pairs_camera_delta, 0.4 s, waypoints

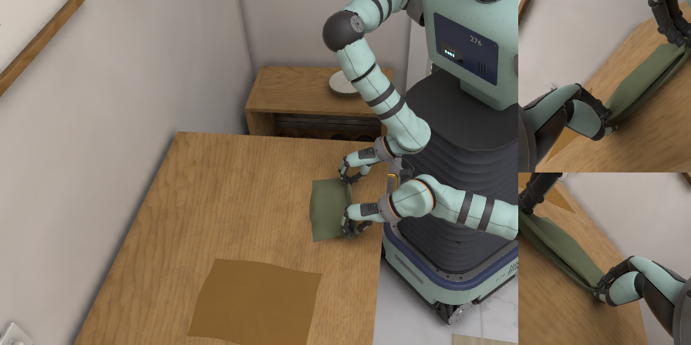R 229 20 1300, -17 65 74, -98 -19 -6, 0, tips 14 35 104, 17 47 104, 3 41 105. L 213 135 1193, -17 65 74, 98 19 6, 0, tips 14 -25 104, 18 -36 103, 4 -35 104. Camera 1004, -14 -68 -72

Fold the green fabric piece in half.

R: position x=+2 y=+1 z=+0 rotation rx=+0.0 ry=+0.0 rz=+0.1 thumb thumb_x=-1 thumb_y=+12 thumb_z=-5 index index_x=+0 index_y=-4 index_z=-2 middle middle_x=+1 middle_y=-4 middle_z=-2 | L: position x=+2 y=+2 z=+0 rotation rx=+0.1 ry=+0.1 rz=+0.1 grip=+1 thumb thumb_x=+0 thumb_y=-10 thumb_z=-3 index index_x=-2 index_y=+7 index_z=-4 middle middle_x=-1 middle_y=+1 middle_z=-1
